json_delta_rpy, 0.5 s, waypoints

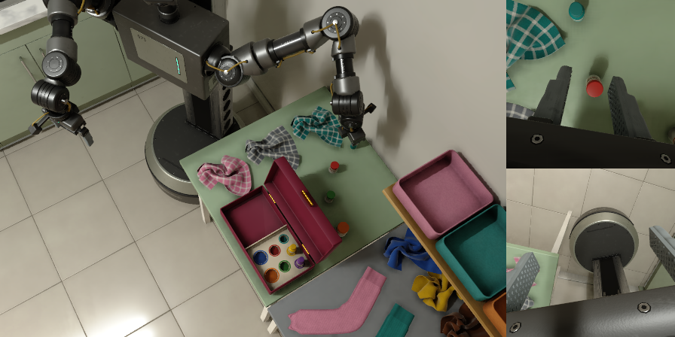R 540 -17 405, 0 0 -100, 0 -100 0, 110. L -17 701 190, -18 12 -98, 58 82 0, 38. Base. Camera 889 772 1753, -36 -18 -91, -51 86 3

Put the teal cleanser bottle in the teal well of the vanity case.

{"right": {"position": {"x": 0.2, "y": 0.1, "z": -0.1}}, "left": {"position": {"x": -73.1, "y": 12.7, "z": -88.1}, "rotation": {"roll": 0.0, "pitch": -0.8, "yaw": 1.6}}}
